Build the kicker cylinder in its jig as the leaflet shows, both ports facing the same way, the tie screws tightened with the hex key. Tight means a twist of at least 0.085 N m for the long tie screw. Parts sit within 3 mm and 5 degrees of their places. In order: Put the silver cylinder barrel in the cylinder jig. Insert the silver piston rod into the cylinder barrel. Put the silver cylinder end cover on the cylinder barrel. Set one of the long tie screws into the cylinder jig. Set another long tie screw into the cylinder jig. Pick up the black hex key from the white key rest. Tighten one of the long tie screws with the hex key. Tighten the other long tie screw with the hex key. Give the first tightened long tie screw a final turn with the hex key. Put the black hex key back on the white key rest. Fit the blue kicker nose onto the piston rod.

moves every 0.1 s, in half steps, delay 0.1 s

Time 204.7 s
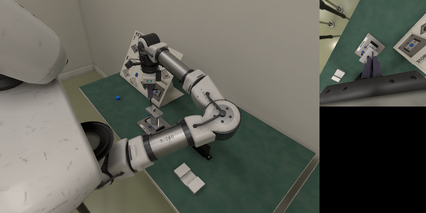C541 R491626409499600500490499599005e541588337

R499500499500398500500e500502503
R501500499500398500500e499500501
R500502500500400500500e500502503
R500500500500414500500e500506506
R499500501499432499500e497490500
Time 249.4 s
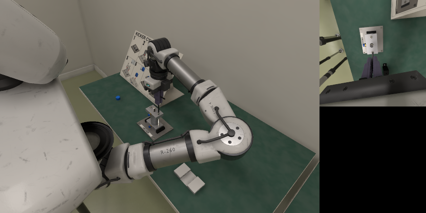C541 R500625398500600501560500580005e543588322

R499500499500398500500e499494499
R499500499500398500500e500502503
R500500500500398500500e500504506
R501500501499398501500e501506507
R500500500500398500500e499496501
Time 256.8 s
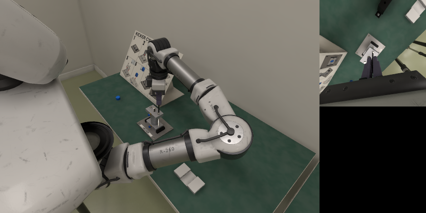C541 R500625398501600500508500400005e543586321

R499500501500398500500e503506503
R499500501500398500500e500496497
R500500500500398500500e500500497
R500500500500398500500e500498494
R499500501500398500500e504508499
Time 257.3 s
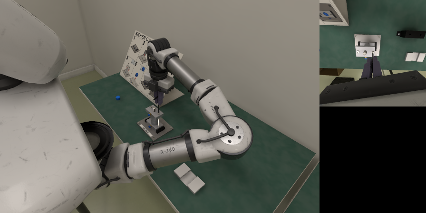C541 R500625398501600500586500450005e543587321

R500500500500398500500e501504499
R499500499500398500500e500498494
R499498499500398500500e501502499
R500500500500398500500e500496497
R500502500500398500500e499498501
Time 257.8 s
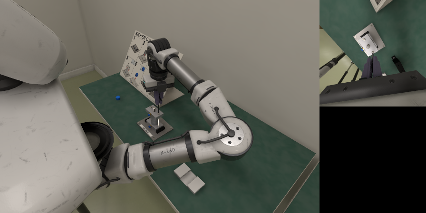C541 R500625398500600501591500542005e543588321

R500500500500398500500e499498501
R499500501500396500500e503508503
R500500500500396500500e501504501
R500500500500398500500e499496499
R501500499500398500500e498500504
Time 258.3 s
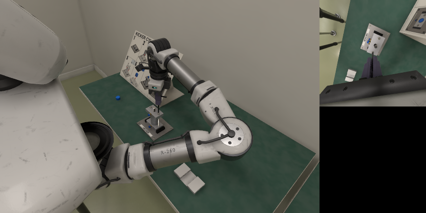C541 R499625398499600501516500599005e543588322

R501500499500398500500e499496499
R500500500500398500500e499496501
R499500499500398500500e499496501
R499500499500400500500e497494500
R500500500499414499500e497492500
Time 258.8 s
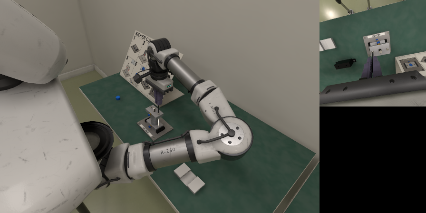C541 R499625398499600500428500570005e543588321

R500500500500432500500
R500500500500454500500
R501500501500474500500
R500500500500488500500
R501500499500494500500
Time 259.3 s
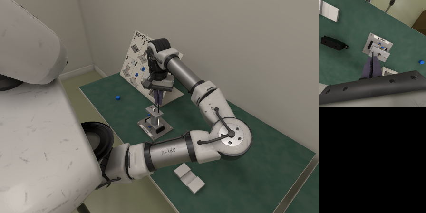C541 R499625398500600499402500521005e543589323

hold
hold
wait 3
R500502500
R500504500
R500506500
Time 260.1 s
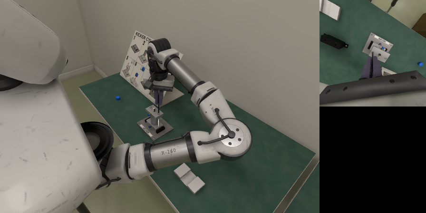C541 R500626398500600499402500518005e544590323

R500506500
R500504500
R500504500
R500504500
hold
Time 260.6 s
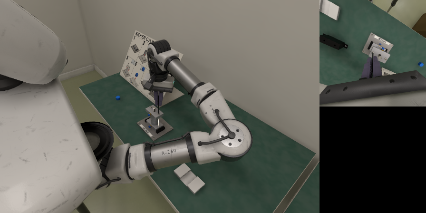C541 R500627398500600499402500518005e544591323

hold
R500500500500520500500e496484493
R500502500500542500500
R500502500500562500500
R500502500500574500500
R500502500500578500500
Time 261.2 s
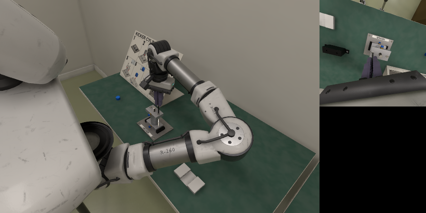C541 R499627398499600500411500545005e543586321

R500502500500580500500
R500502500499580499500e494486497
R499502501499580499500
R500502500500580500500e500500500
R500502500501580501500e502504496
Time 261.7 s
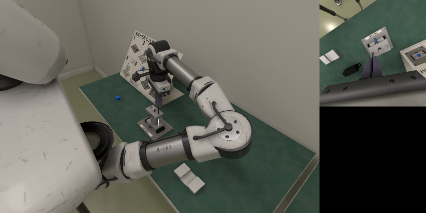C541 R499627398500600500466500594005e540579318

R500502500501580501500e504512502
R500502500500580500500e500502500
R500502500500580500500e503506503
R501502501500580500500e500500500
R501502501500580500500e499496499
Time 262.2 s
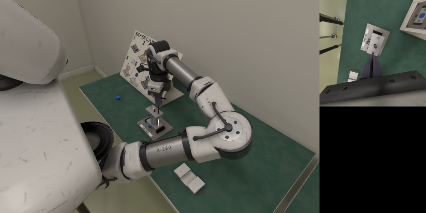C541 R500627398500600501540499592005e540581318

R501502501500580500500e500500500
R501502501500580500500e500500500
R501502501500580500500e501502499
R501502501500580500500e501502499
R501502501500580500500e503506500
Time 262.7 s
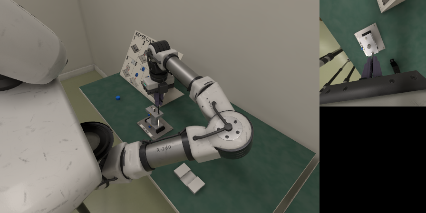C541 R500627398500600500592500539005e540580318

R500502500501580499500e497494497
R500502500501580499500e500500500
R500502500500582500500e500498497
R500502500500580500500e503506503
R500502500500580500500e500500500
